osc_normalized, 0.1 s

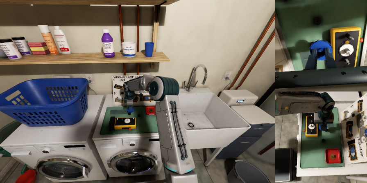R 636 147 110, 1 0 -100, -100 6 -1, 18. Base. Camera 11 142 715, 82 -7 -57, -9 -100 0

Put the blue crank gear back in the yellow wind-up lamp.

[-0.095, 0.078, 0.027, 0.000, 0.000, 0.000, 1.00, 0.000, 0.000, 0.000]
